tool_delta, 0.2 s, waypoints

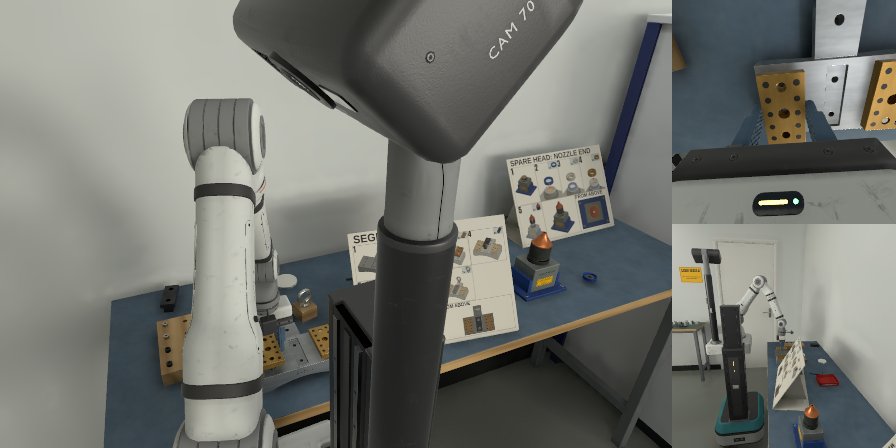R -155 730 768, 0 100 0, 93 0 37, 50. Base. Camera 806, 0 47 88, 100 0 0

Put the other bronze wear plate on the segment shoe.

R500500498500500500490 B500500500
